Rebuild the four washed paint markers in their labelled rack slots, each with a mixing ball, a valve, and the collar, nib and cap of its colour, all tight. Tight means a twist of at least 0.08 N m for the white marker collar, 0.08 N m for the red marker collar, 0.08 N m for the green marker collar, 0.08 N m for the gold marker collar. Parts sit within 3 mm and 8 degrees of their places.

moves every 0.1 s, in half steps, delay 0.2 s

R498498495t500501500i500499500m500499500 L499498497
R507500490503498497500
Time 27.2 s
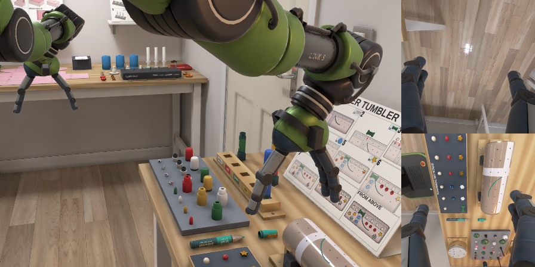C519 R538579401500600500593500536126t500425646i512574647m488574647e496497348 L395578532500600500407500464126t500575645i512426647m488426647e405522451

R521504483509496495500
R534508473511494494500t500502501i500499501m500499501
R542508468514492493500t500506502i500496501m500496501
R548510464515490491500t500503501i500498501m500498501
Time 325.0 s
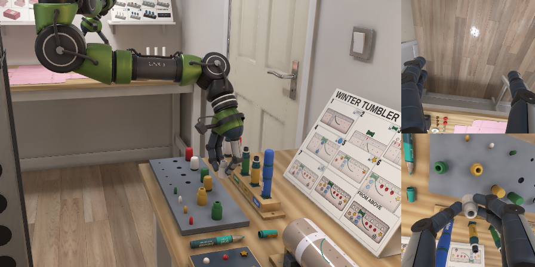C519 R516602487498600503440496580016t500484644i512516646m488517646e425531478 L384568720500600500406500465126t500575645i512426647m488426647e393511640

R492478553502460501500
R493486558502460501500
R493488562502460501500
R491490566502458501500
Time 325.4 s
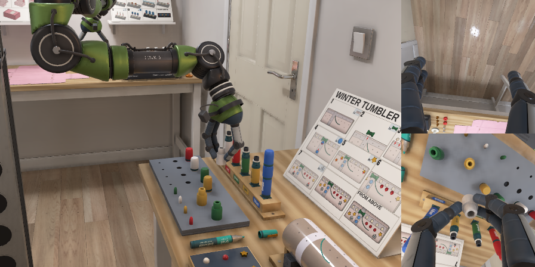C519 R515597496497600503423495564016t500484644i512516646m488517646e423530478 L384568720500600500406500465126t500575645i512426647m488426647e393511640

R494488569502456501500
R495486567500456500500
R495486567502456501500t500510496m500489496
R495486567502456501500
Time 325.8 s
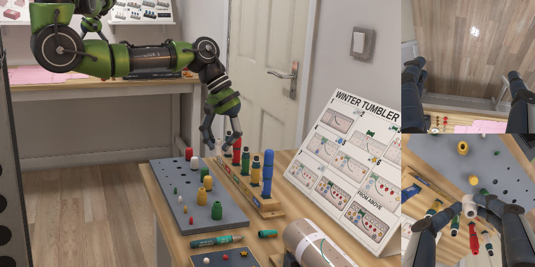C519 R514595508495600502410495543016t500484644i512516646m488517646e423530477 L384568720500600500406500465126t500575645i512426647m488426647e393511640

R494486569502456501500
R493486571502456501500
R494488569502456501500
R500490567502458501500
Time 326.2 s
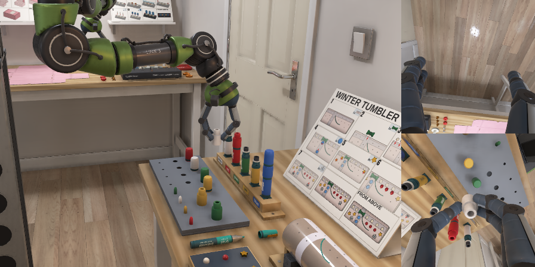C519 R513593520495600501402495517016t500484644i512516646m488517646e425531478 L384568720500600500406500465126t500575645i512426647m488426647e393511639

R509492565502458501500
R516494564502458501500
R522496561502460501500
R526496557502462501500
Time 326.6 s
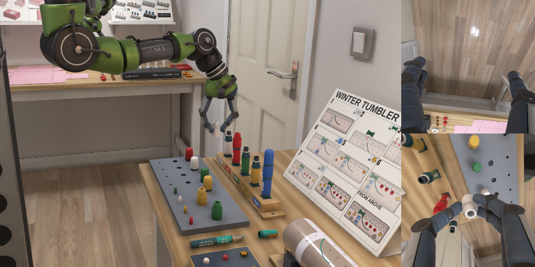C519 R514591532494600499401494492016t500484644i512516646m488517646e429531480 L384568720500600500406500465126t500575645i512426647m488426647e393511639

R527498553502462501500
R526500550502464501500
R523500547502468501500
R523498543503472499500
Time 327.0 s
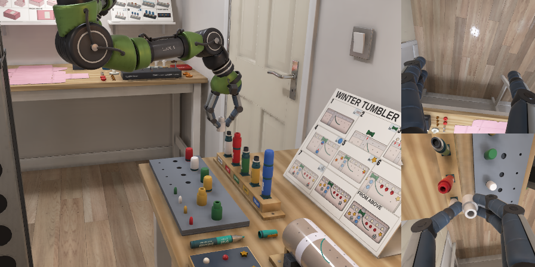C519 R518591542493600498405493468016t500484644i512516646m488517646e436530485 L384568720500600500406500465126t500575645i512426647m488426647e393511639

R521500537503482499500
R520502535
R519504532
R516508529
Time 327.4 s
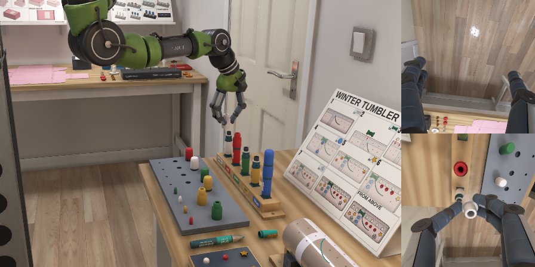C519 R522591550494600498411494455016t500484644i512516646m488517646e441529490 L384568720500600500406500465126t500575645i512426647m488426647e393511639

R509512519
R503514508
R500512500500500500500
R499506497
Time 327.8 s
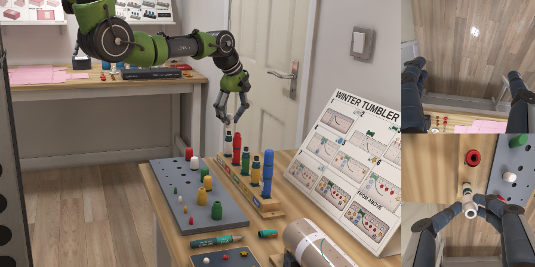C519 R525593555494600498411494454016t500484644i512516646m488517646e446528494 L384568720500600500406500465126t500575645i512426647m488426647e393511639

hold
hold
R497502497
R497508497
R496512494
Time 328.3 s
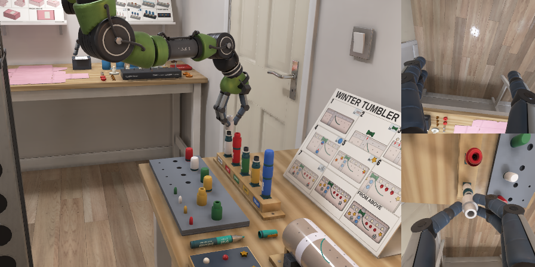C519 R525595555494600498411493454016t500484644i512516646m488517646e446527494 L384568720500600500406500465126t500575645i512426647m488426647e393511639

R496514494
R498514495
R498514495
R500512496501500498500
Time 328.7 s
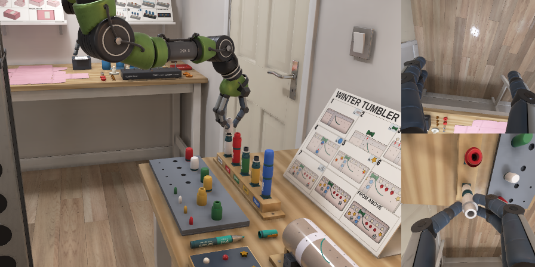C519 R525597555494600498411493454016t500484644i512516646m488517646e446528494 L384568720500600500406500465126t500575645i512426647m488426647e393511639

R500510496
R499508497
R499508497
hold
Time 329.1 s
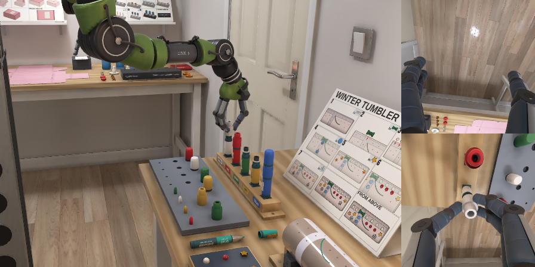C519 R525599554494600498411494454016t500484644i512516646m488517646e446528494 L384568720500600500406500465126t500575645i512426647m488426647e393511639

hold
hold
hold
hold
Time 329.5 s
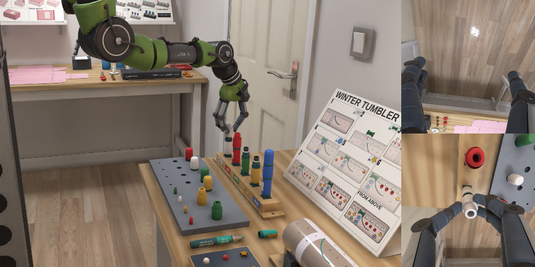C519 R525600554494600498411494454015t500484644i512516646m488517646e446527494 L384568720500600500406500465126t500575645i512426647m488426647e393511639

hold
R498502499
R498506499t500509497m500488496
R498508499
R499508497
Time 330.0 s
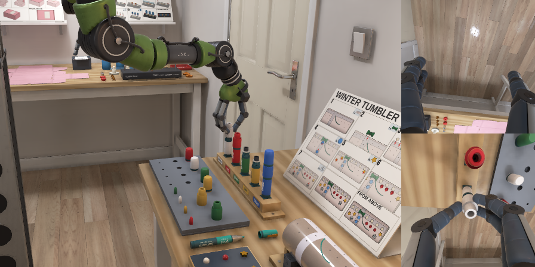C519 R525600555494600498411494454015t500484644i512516646m488517646e446527494 L384568720500600500406500465126t500575645i512426647m488426647e393511639

hold
hold
hold
R497504497500508500500
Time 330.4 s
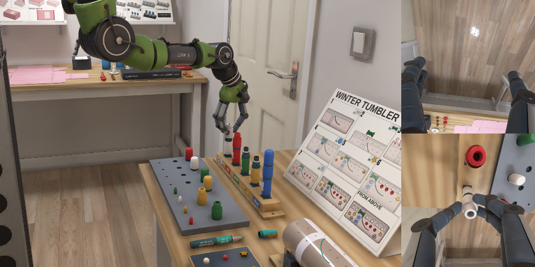C519 R525601555495600498411494454015t500483645i512515646m488517646e446527494 L384568720500600500406500465126t500575645i512426647m488426647e393511639

R497502497500518500500
R497502497500530500500
R498502495500540500500
R500502496500546500500
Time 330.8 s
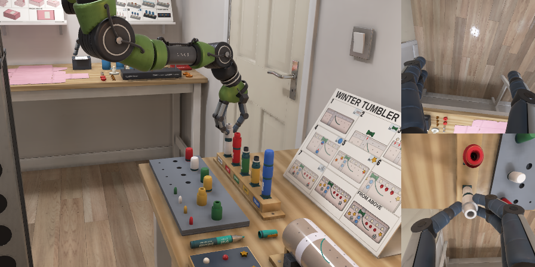C519 R525601555494600498409494460015t500483645i512515646m488516646e446527494 L384568720500600500406500465126t500575645i512426647m488426647e393511639

R500502496500548500500
R499502497500548500500
R497502497500548500500
R497502497500550500500
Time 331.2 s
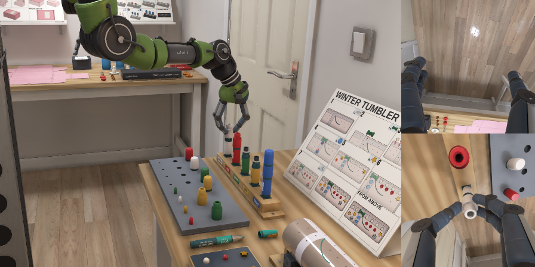C519 R525601555494600500401494485015t500483645i512515646m488516646e447527496 L384568720500600500406500465126t500575645i512426647m488426647e393511639

R498502495500550500500
R498502495500550500500
R498502495500550500500
R498502495500548500500
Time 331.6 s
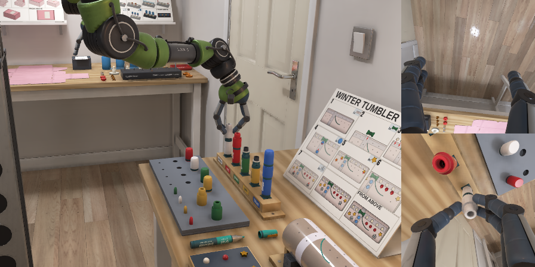C519 R525601554494600502401494514015t500483645i512515646m488516646e448526498 L384568720500600500406500465126t500575645i512426647m488426647e393511639

R498502495500548500500
R497502497500548500500
R497502497500550500500
R497502497499550502500
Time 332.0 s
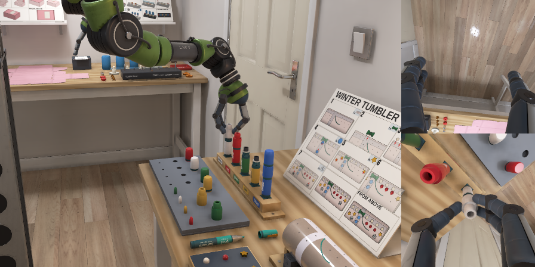C519 R525601554495600504409494541015t500483645i512515646m488516646e450525500 L384568720500600500406500465126t500575645i512426647m488426647e393511639

R497502497499550502500
R497502497499550502500
R497502497498548499500
R497502497500548500500
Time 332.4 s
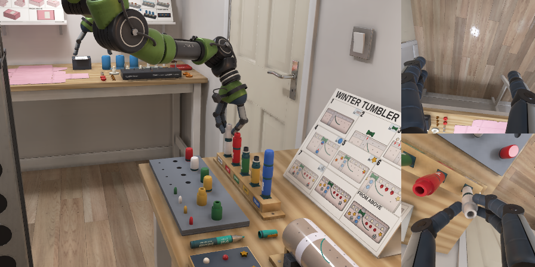C519 R525601554496600505425494566015t500483645i512515646m488516646e453524504 L384568720500600500406500465126t500575645i512426647m488426647e393511639

R497502497500548500500
R497502497500550500500
R497502497499548502500
R497502497499542502500
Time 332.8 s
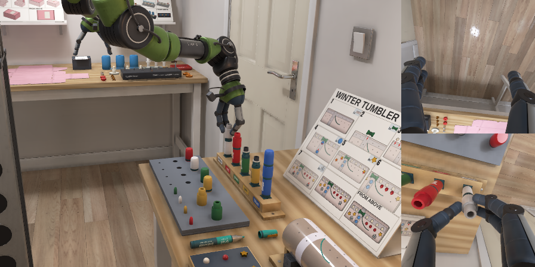C519 R524601554498600506447494584015t500483645i512515646m488516646e456522507 L384568720500600500406500465126t500575645i512426647m488426647e393511639

R497502497499532502500
R497502497500520500500
hold
hold
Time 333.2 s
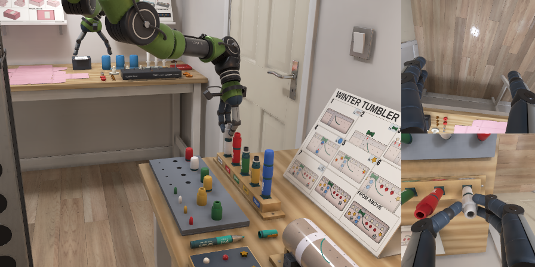C519 R524601554499600506468494594015t500483645i512515646m488516646e459520509 L384568720500600500406500465126t500575645i512426647m488426647e393511639

hold
R497502497500508500500
R496502498500518500500
R496500498500530500500
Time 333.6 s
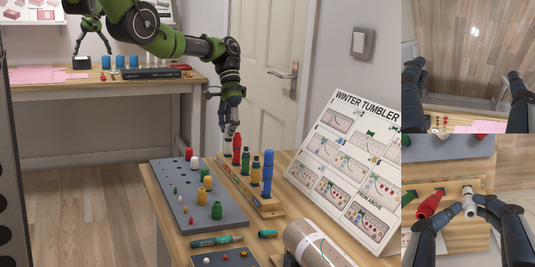C519 R524601554499600506470494595015t500483645i512515646m488516646e459520510 L384568720500600500406500465126t500575645i512426647m488426647e393511639

R497500497500540500500
R499500497500546500500
R498502499500548500500
R496500498502548501500
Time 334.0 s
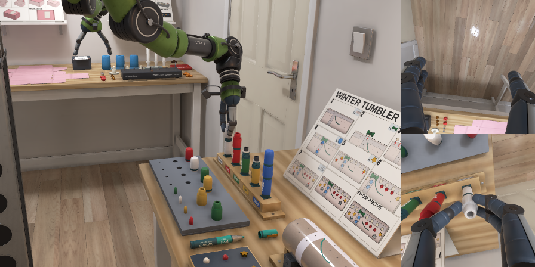C519 R524601554501600506488494599015t500483645i512515646m488516646e461518511 L384568720500600500406500465126t500575645i512426647m488426647e393511639

R497500497501548503500
R497500497499550502500
R499500497500550500500
R498500499500548500500
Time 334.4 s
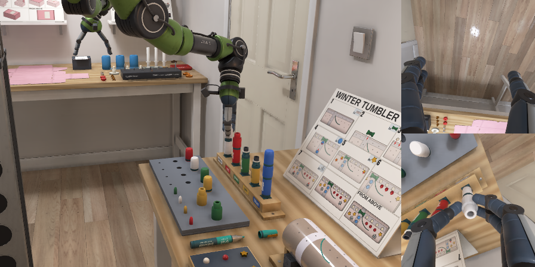C519 R524601554502600506516494598015t500483645i512515646m488516646e464516513 L384568720500600500406500465126t500575645i512426647m488426647e393511639

R499500497500548500500
R499500497502548501500
R497500497502548501500
R497500497502548501500
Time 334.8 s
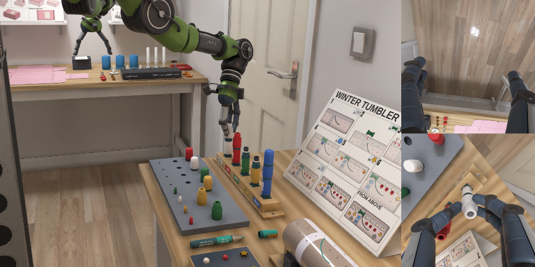C519 R524601554504600504544494590015t500483645i512515646m488516646e468514514 L384568720500600500406500465126t500575645i512426647m488426647e393511639

R496500498500548500500
R498500499500548500500
R498502499500548500500
R499500497500548500500
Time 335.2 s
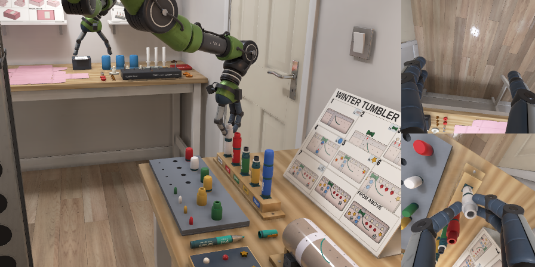C519 R524601554505600504568494573015t500483645i512515646m488516646e470513514 L384568720500600500406500465126t500575645i512426647m488426647e393511639

R499500497502548501500
R499500497502548501500
R499500497502548501500
R499500497500548500500
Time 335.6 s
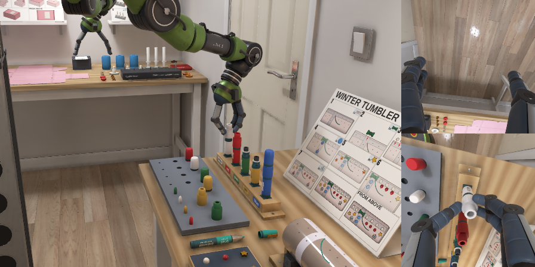C519 R524601554506600502586494551015t500483645i512515646m488516646e472512513 L384568720500600500406500465126t500575645i512426647m488426647e393511639

R498500499500548500500
R498500499500548500500
R499500497502548501500
R499500497502548501500
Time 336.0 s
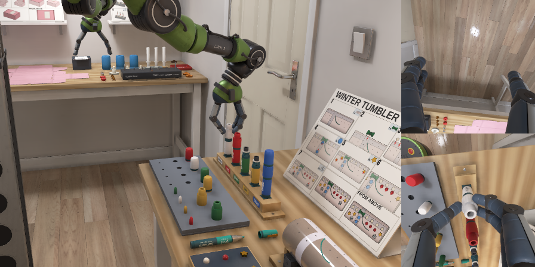C519 R524601555506600500597494524015t500483645i512515646m488516646e472513511 L384568720500600500406500465126t500575645i512426647m488426647e393511639

R499500497503548499500
R499500497501548498500
R499502497500548500500i500493498m500488495
R501502498500548500500
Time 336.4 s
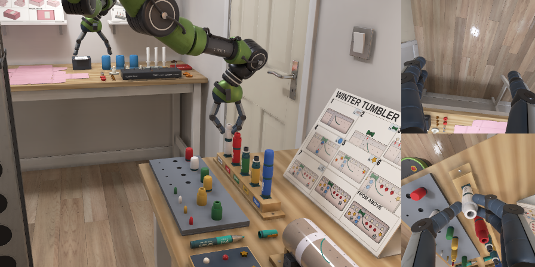C519 R524601555506600499600494495015t500483645i512515646m488516646e471514509 L384568720500600500406500465126t500575645i512426647m488426647e393511639

R501502498500548500500
R501502498501548498500
R501500498501548498500
R499500497502548501500
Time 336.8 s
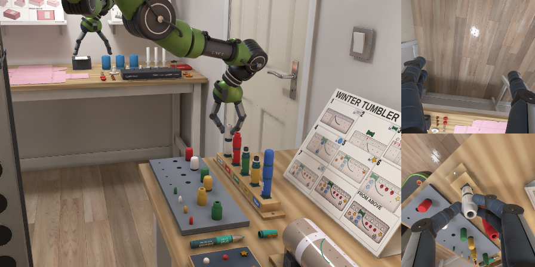C519 R524601555505600496594494467015t500483645i512515646m488516646e469516506 L384568720500600500406500465126t500575645i512426647m488426647e393511639

R499500497502548501500
R501500498501548498500
R501500498501548498500
R501500498501548498500
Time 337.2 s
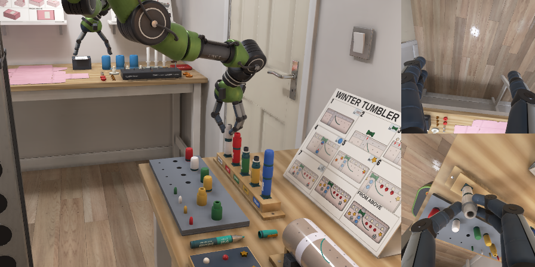C519 R524601555504600496581495441015t500483645i512515646m488516646e466519503 L384568720500600500406500465126t500575645i512426647m488426647e393511639

R502500496500548500500
R502500496500548500500
R502500496500548500500
R499500497501548498500
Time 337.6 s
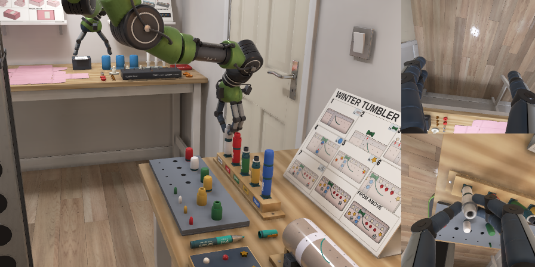C519 R524601555502600494561494421015t500483645i512515646m488516646e463521501 L384568720500600500406500465126t500575645i512426647m488426647e393511639

R499500497501548498500
R499500497501548498500
R500500496500548500500
R500500496500548500500
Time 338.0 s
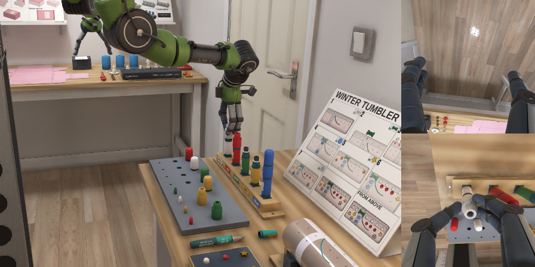C519 R524601555501600494535494407015t500483645i512515646m488516646e459523498 L384568720500600500406500465126t500575645i512426647m488426647e393511639

R502500496500548500500
R501500498501548498500
R499500497501548498500
R499500497501548498500
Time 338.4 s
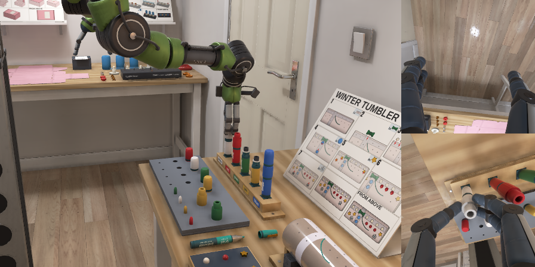C519 R524601555499600494507494400015t500483645i512515646m488516646e455525496 L384568720500600500406500465126t500575645i512426647m488426647e393511639

R500500496500548500500
R499502497500548500500
R499500497500546500500
R501500498498546499500
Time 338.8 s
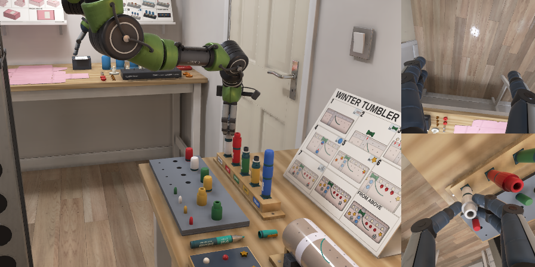C519 R525601555497600495478494403015t500483645i512515646m488516645e452526495 L384568720500600500406500465126t500575645i512426647m488426647e393511639

R500500496498548499500
R500500496500548500500
R500500496501546498500
R499500497501540498500
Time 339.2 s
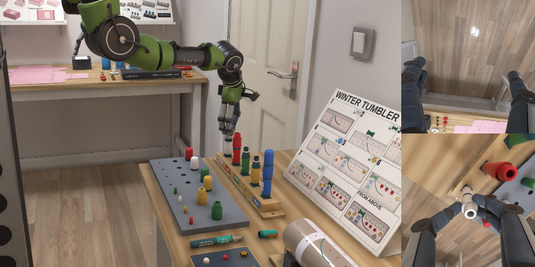C519 R525601555496600495451494413015t500483645i512515646m488516645e449527494 L384568720500600500406500465126t500575645i512426647m488426647e393511639

R499500497500532500500
hold
R499500497500508500500
hold
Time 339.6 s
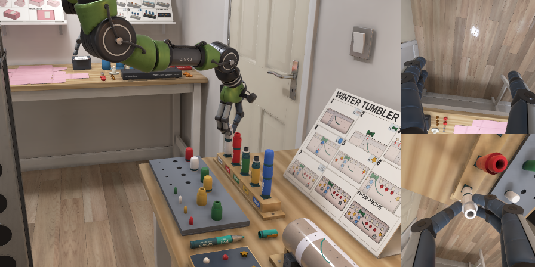C519 R525601555495600497433494426015t500483645i512515646m488516645e447527494 L384568720500600500406500465126t500575645i512426647m488426647e393511639

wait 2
Rt500505499i500497499m500494498
Rt500501500i500499500m500499500
Rt500499500i500502500m500502500
Rt500497500i500503500m500503500
Rt500496500i500504500m500504500
Rt500491500i500510500m500508500
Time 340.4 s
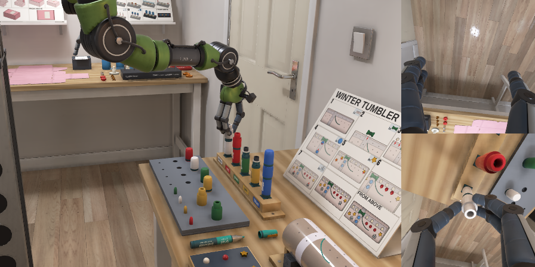C519 R525601555495600497431494427017t500482645i512515646m488517646e447527494 L384568720500600500406500465126t500575645i512426647m488426647e393511639

R499498497t500492500i500510500m500509500
Rm500506500
hold
hold
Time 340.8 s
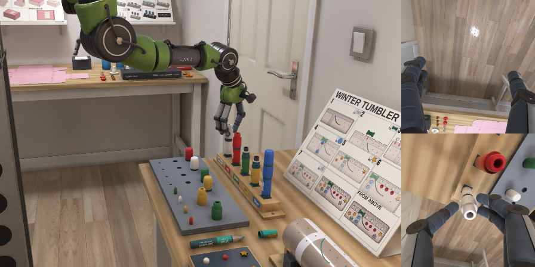C519 R525602555495600496431494427032t500474645i512523646m488524646e447527494 L384568720500600500406500465126t500575645i512426647m488426647e393511639

R497498497502500496500
R495498496506500492500
R493498495508492491500
R495498496507476494500
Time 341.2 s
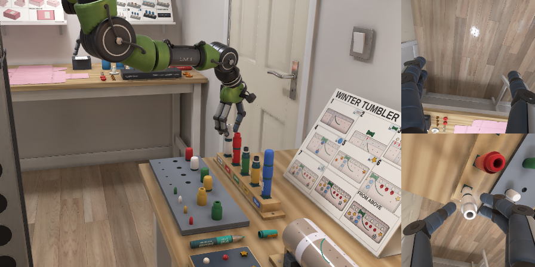C519 R525601555495600497431494427038t500472645i512527646m488526646e447527493 L384568720500600500406500465126t500575645i512426647m488426647e393511639

R497498497503454497500
R499500497501432498500
R501500498500416500500
R501500498502408501500
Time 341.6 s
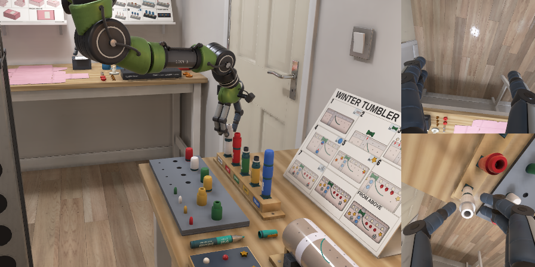C519 R524601554500600500441500419038t500472645i512527646m488526646e445528491 L384568720500600500406500465126t500575645i512426647m488426647e393511639

R501498498502406501500
R499498497502406501500
R501496498502406501500
R501496498502406501500
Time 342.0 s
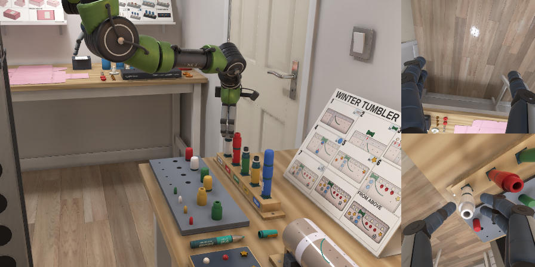C519 R524602554500600499489499401038t500472645i512527646m488526646e450527493 L384568720500600500406500465126t500575645i512426647m488426647e393511639

R501498498500406500500
R499498497500406500500
R499498497500406500500
R498498499499406502500
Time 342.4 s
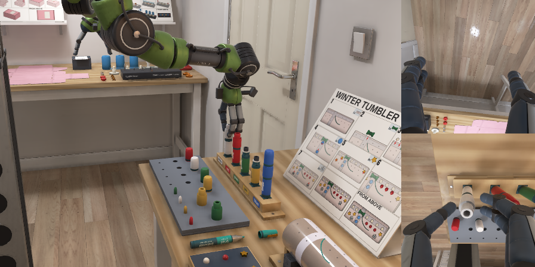C519 R524601554500600500544500410038t500472645i512527646m488526646e459523497 L384568720500600500406500465126t500575645i512426647m488426647e393511639

R498498499499406502500
R498498499499406502500
R499498497499406502500
R498496499500406500500
